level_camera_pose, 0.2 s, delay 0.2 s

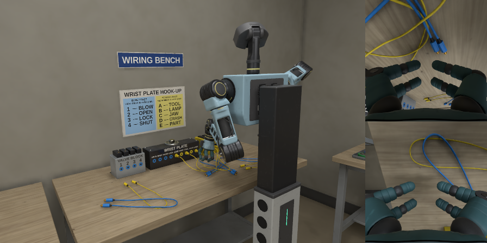R 554 460 1593, 4 100 -7, -83 -1 -56, 34, tips 19 -25 110, 19 25 109, -19 26 110, -19 -25 109. L 107 504 1355, -25 97 -6, 26 1 -97, 17, tips 19 17 109, 19 -17 109, -19 -16 109, -19 16 109. Base. Camera 574, -1 19 98, 100 3 0
R639615648504600493417499444034t500500500i500500500m500500500r500500500 L527626589475597494526501403017t500500500i500500500m500500500r500500500 B500500500

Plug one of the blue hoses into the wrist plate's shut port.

R638615648504600493417499444034t500499500r500499500 L523633570485598484572499430017
